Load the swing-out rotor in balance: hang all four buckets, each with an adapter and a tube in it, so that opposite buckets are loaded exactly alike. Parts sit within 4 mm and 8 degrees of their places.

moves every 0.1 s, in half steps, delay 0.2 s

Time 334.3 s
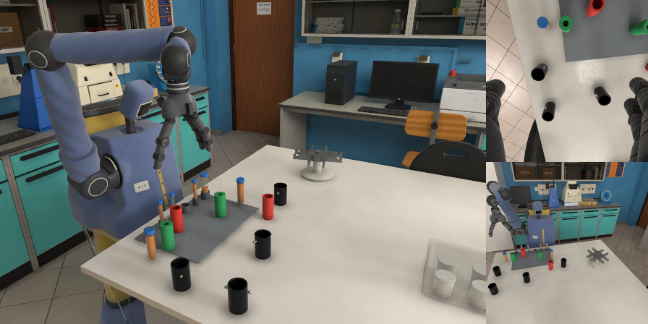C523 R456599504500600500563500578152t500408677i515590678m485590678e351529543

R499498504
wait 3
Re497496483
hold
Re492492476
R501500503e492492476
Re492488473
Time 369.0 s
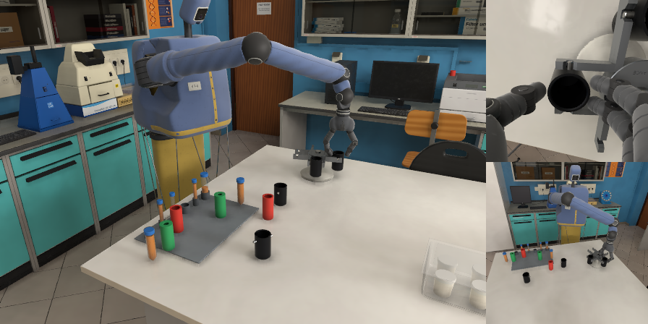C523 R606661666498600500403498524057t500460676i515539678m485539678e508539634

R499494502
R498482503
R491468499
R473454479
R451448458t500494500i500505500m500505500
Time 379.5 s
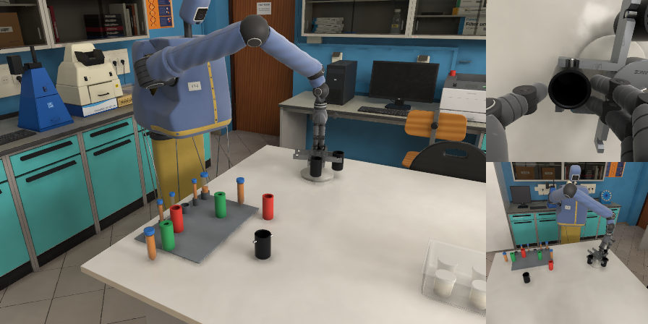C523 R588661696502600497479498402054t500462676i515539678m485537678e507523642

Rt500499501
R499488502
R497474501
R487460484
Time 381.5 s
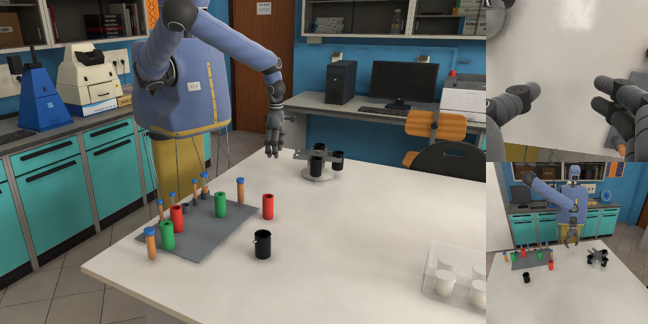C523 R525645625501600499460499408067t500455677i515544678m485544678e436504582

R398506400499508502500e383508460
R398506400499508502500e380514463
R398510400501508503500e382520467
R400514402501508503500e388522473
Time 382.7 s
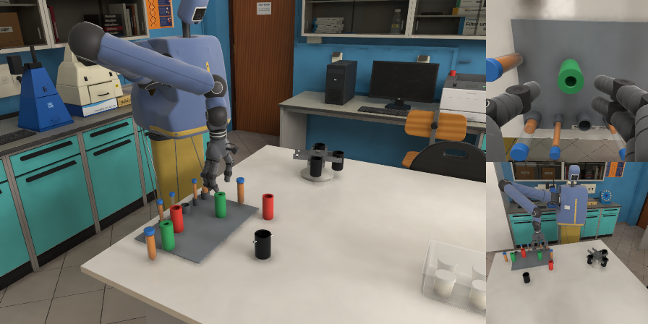C523 R474656572500600501448501415067t500455677i515544678m485544678e375526562

hold
hold
hold
hold
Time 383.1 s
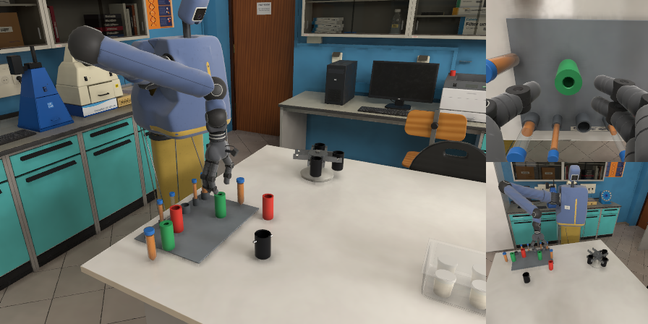C523 R474657573500600500447500415067t500455677i515544678m485544678e375527562

R503498507
hold
hold
R501496503
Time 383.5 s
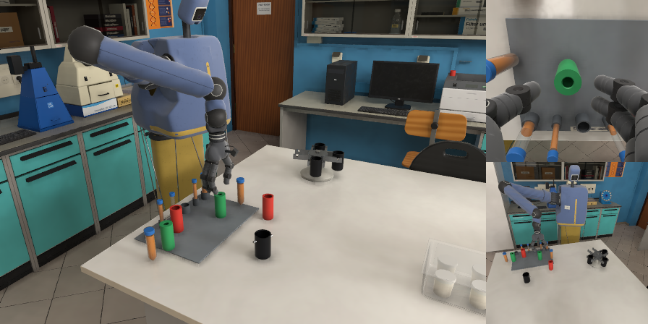C523 R474657573500600500447500415067t500455677i515544678m485544678e376527562

hold
R501500503
R501512503
R499526504
R499532504e501540488
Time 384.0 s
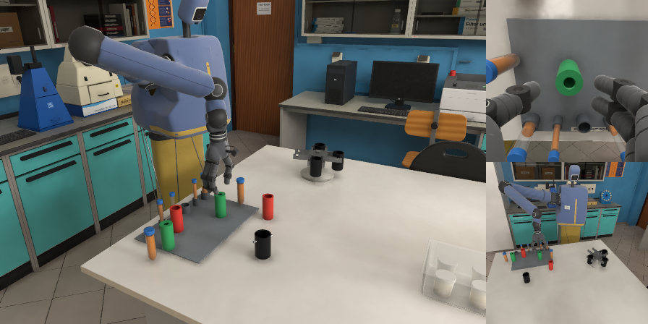C523 R474658573500600500447500415067t500455677i515544678m485544678e376527562

R499532504t500504500i500496500m500496500e496552485
R501524503i500497500m500497500e496544488
R501514503t500511498i500492499m500492499
R501506503t500506500i500494500m500494500
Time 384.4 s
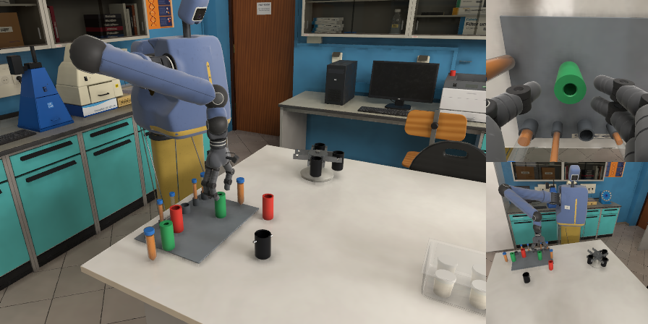C523 R474665573500600500447500415062t500457677i515542678m485542678e376535559

Rt500512500i500488500m500488500
R499496504t500511501i500489501m500489501
Rt500510500i500489500m500489500
Rt500506498i500495499m500495499
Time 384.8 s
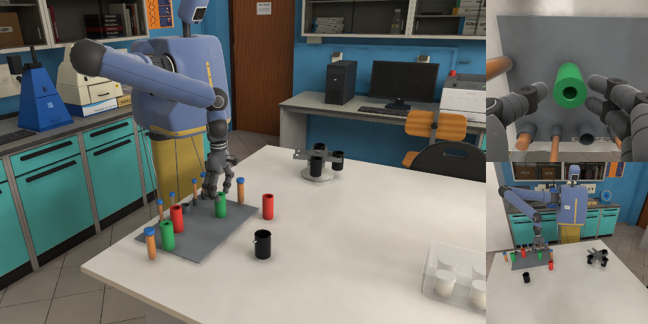C523 R474666573500600500447500415039t500469677i515531678m485531678e376536559

Rt500514494i500489496m500489496
Rt500524490i500483494m500483494
R501494503i500482494m500482494
R501482503t500524491i500481494m500481494
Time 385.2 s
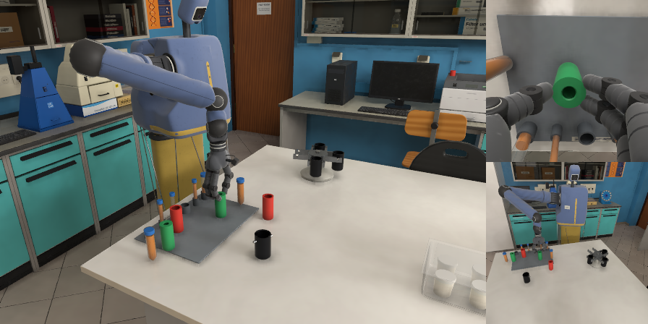C523 R474666573500600500447500415033t500472676i515528678m485528678e376536559

R501462506
R503430507
R509404511
R532388524e515442517
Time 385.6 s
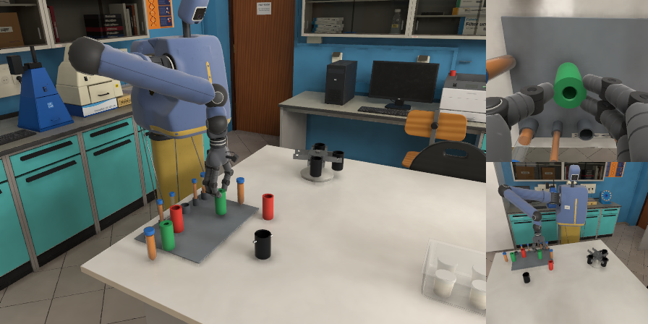C523 R474659573500600500447500415033t500473675i515528678m485528678e374533560

R557386541e547434520
R581400555e577438518
R598418566e596448519
R606438571e609460520
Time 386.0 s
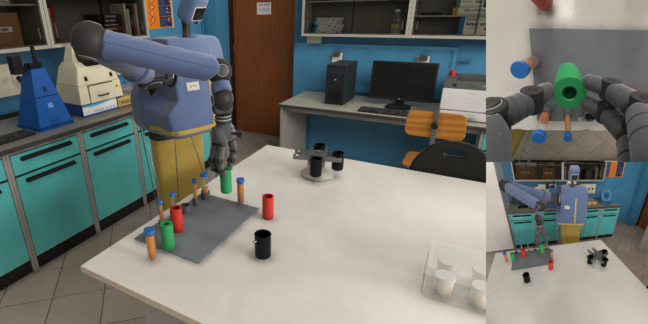C523 R484637580501600499447500415033t500473675i515528678m485528678e382519564

R609452575499500502500e614468524
R612464577e620476525
R614474581e623484529
R617482581e623490532
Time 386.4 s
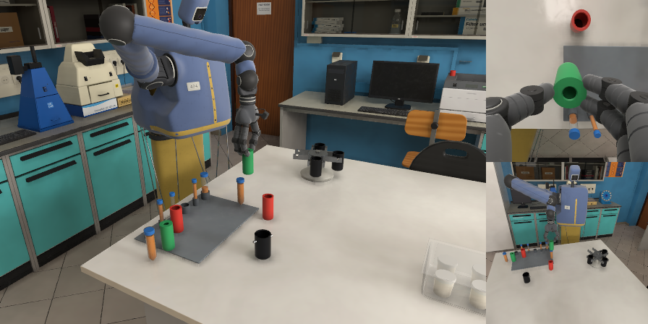C523 R507627595499600499447498415032t500473675i515528678m485528678e407511570

R618484579e623494539
R618488579e621498542
R616492582e619504549
R613494583e619506553
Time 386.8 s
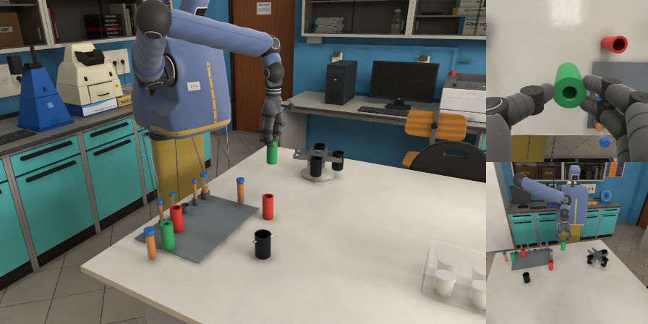C523 R531624611499600499447498415032t500473675i515528678m485528678e433508578

R615494584e617508559
R615496584
R612504585498498499500
R610508583
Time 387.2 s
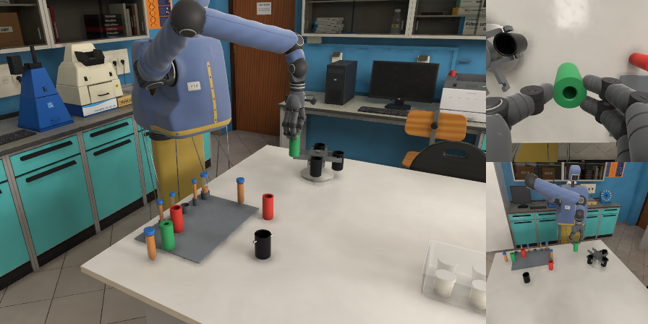C523 R555624628499600499447498415032t500473675i515528678m485528678e458509591

R610510583
R611512582
R611516582
R611520582
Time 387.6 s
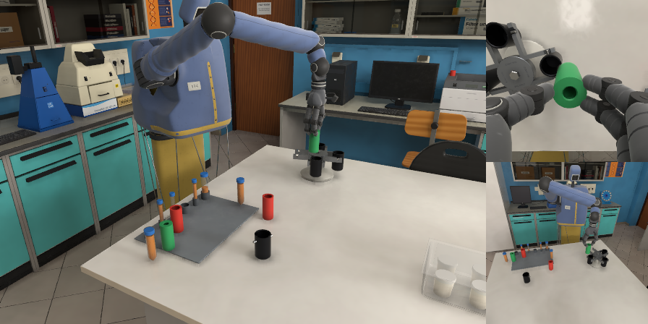C523 R579626645498600499448498415032t500473675i515528678m485528678e481513609

R605522580e592530607
R588522573e575512608
R567518562e556508593
R541514539e536514558
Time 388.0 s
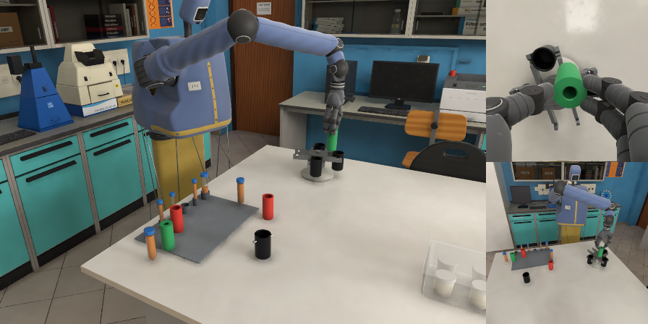C523 R600631661497600499448498415032t500473675i515528678m485528678e499518631

R520512521e521518526
R507506504e511512505
hold
hold
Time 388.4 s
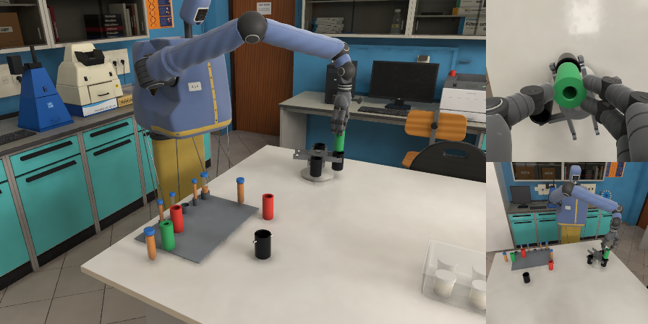C523 R607635667498600498448498415032t500473675i515528678m485528678e504520640

hold
hold
Rt500522492i500480493
R496496499
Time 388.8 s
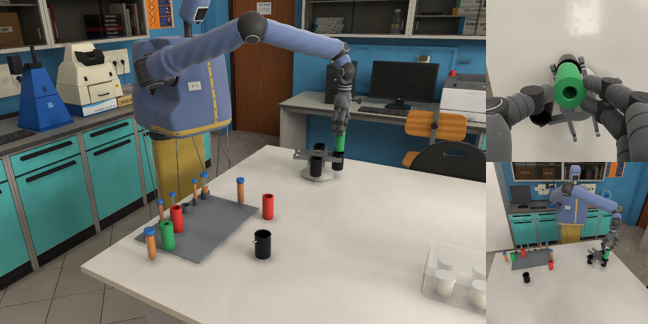C523 R607634667499600498448498415032t500473675i515528678m485528678e504520639

R494496498
hold
hold
hold
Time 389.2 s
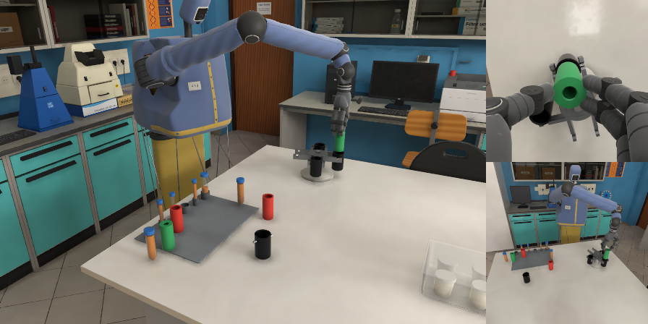C523 R606634667499600498448498415032t500473676i515528678m485528678e504519638

R497502501
R497508501502502501500
R497518501
R499524502
R498534503
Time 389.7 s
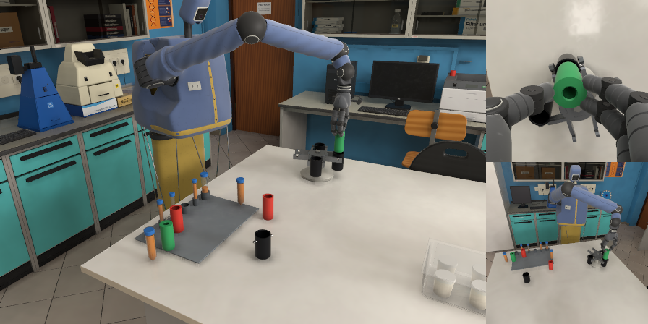C523 R606636667499600499447498415032t500473676i515528678m485528678e504521638

R498542503
R499548504
R499550504
R499548502
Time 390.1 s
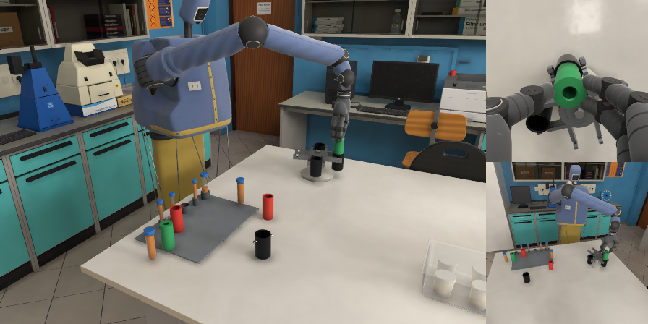C523 R606644667498600499447498415032t500473676i515528677m485528678e506526637

R497542501
R496532502
R496520502
R496510502
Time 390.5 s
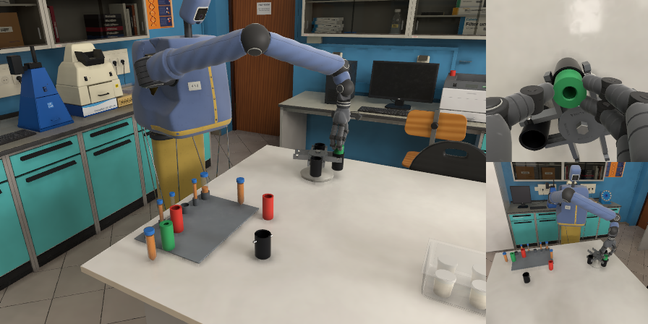C523 R606654667498600499447498415032t500473676i515528677m485528678e508532636

hold
hold
hold
R498496499
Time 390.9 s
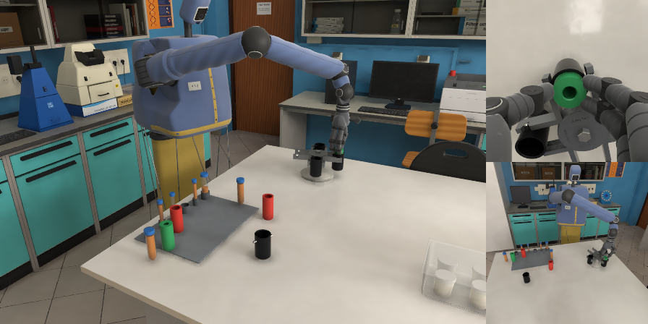C523 R606657667498600499447498415032t500473676i515528677m485528678e508533636

Rt500517495i500485496m500486496
R498498499t500506499i500495499m500495499
Rt500499500i500501500m500501500
Rt500498500i500502500m500502500
Rt500497499i500503500m500503500
Rt500497500i500504500m500504500
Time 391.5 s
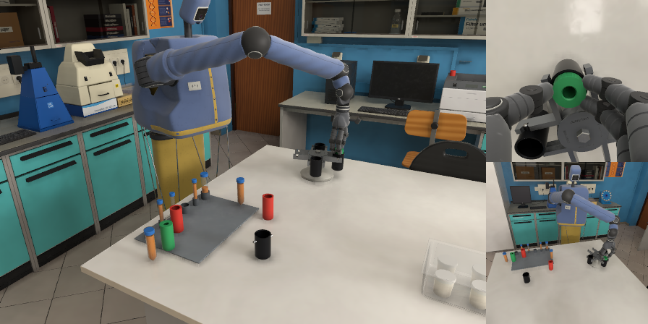C523 R606657667498600499447499415036t500471676i515529678m485529678e508533636

Rt500491500i500509500m500510500
Ri500507500m500508500
Rm500505500
Rt500497500
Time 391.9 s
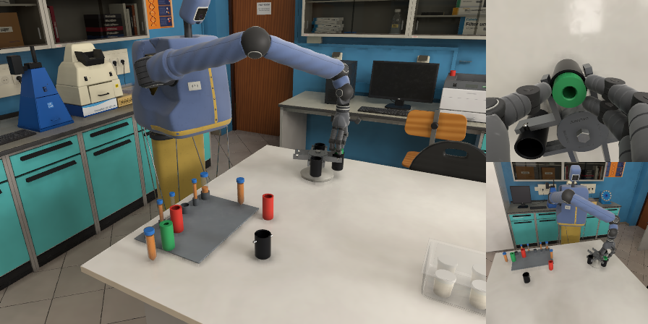C523 R606657667498600499447499415048t500465676i515535678m485535678e508533636

R497494501
R497482501
R495468497
R478452476500510500500
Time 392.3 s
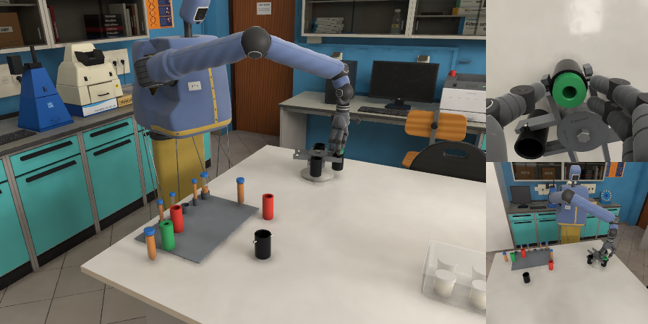C523 R606656667498600499447498415055t500461676i515538678m485538678e507533636

R457444445500520500500t500495500i500505500m500504500
R438452410500528500500t500489500i500511500m500511500
R428470389500534500500
R424482379502538501500
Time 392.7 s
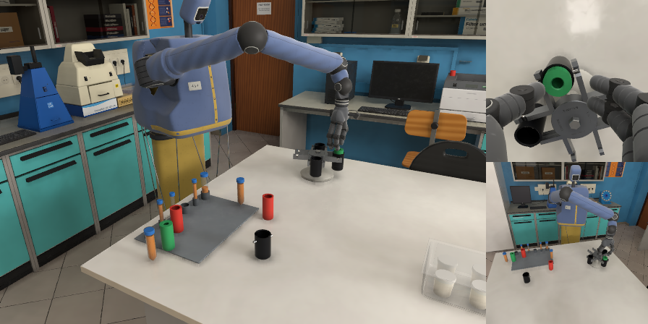C523 R601647659499600499439498420059t500458676i515540678m485540678e499526625

R424486377502540501500
R423490378502542501500
R423494381499546502500
R425500382499548502500
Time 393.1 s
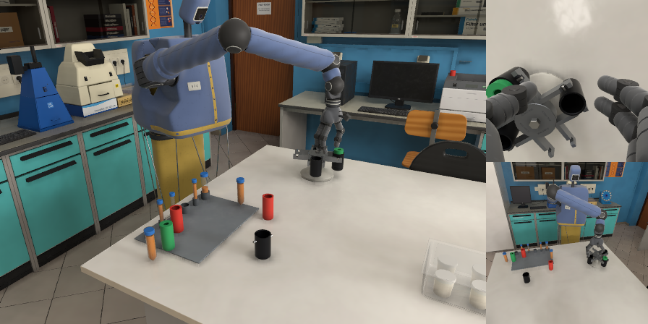C523 R585644634499600500420499440076t500450676i515549678m485549678e482525604

R427502383499548502500e425508433
R426504381499550502500e426488448
R427502379499552502500e427490451
R427504379500552500500e427508447
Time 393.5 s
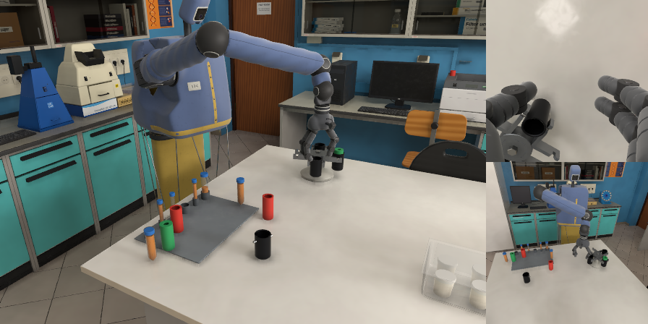C523 R570644608499600501404499471077t500450676i515549678m485549678e465525589

R429508380500552500500
R429512380499552502500
R430512381497552501500
R432512382497552501500
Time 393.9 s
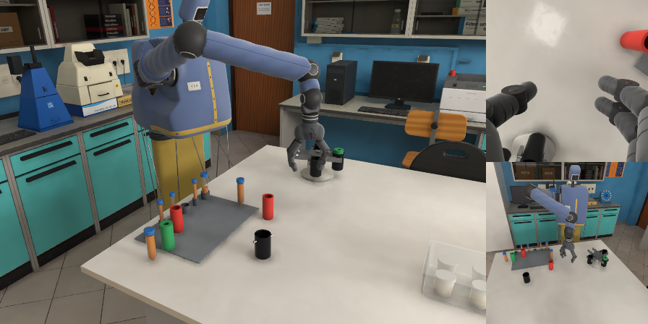C523 R555646582499600501400499509077t500450676i515549678m485549678e448528577

R429512383497550501500e441528465
R429512383499548502500e445526470
R429514383498546499500e448528473
R430518381498544499500e455532474
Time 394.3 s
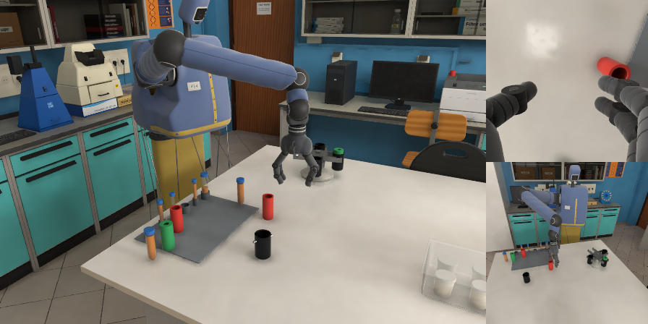C523 R540649557499600501410499544077t500450676i515549678m485549678e435533569

R432524382497542501500
R434526383497538501500
R435528389497534501500
R442528403497530501500
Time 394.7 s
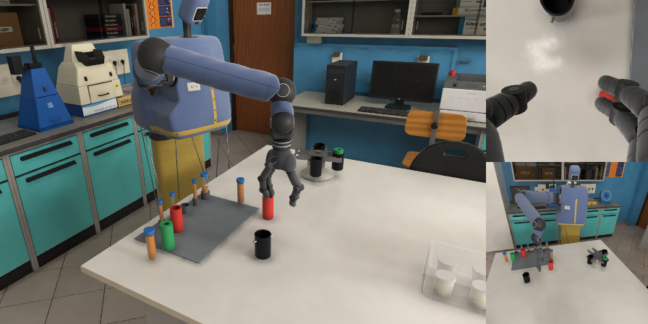C523 R526654531500600501429499570077t500450676i515549678m485549678e425539564

R455528424497526501500
R471526454497516501500
R484522477
R494510494
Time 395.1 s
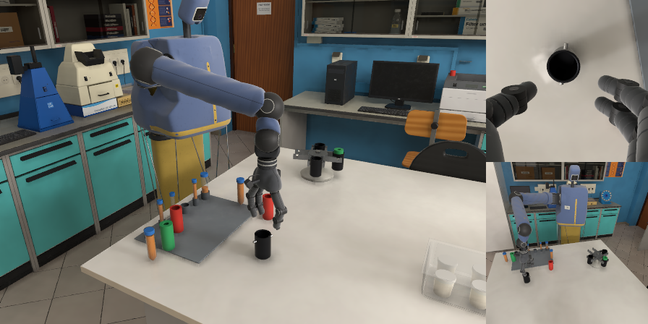C523 R515661512500600501445499583077t500450676i515549678m485549678e421545562

hold
hold
R499496504500500500500
hold
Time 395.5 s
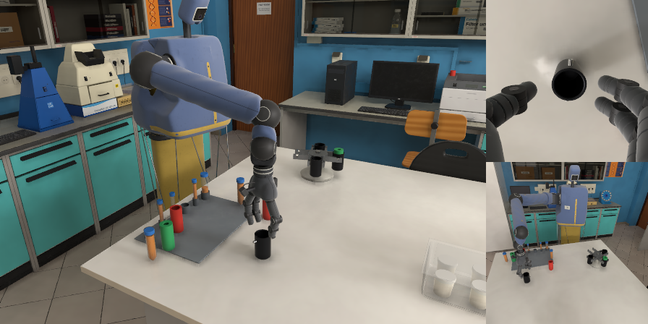C523 R513663510500600500446500584077t500450676i515549678m485549678e421546561

R499504504
R501516506500502500500
R500528507500504500500e514520500
R501532506
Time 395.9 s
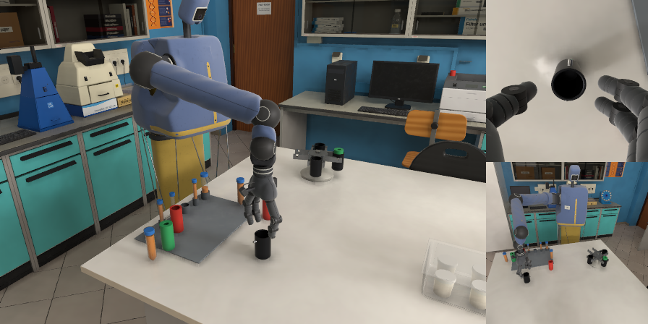C523 R513664510500600500446499584077t500450676i515549678m485549678e421548561

R501526503t500501500i500499500m500499500
R501518503t500508500i500494500m500494500
R501508503t500504500i500497500m500497500
R499502504t500510500i500489500m500489500
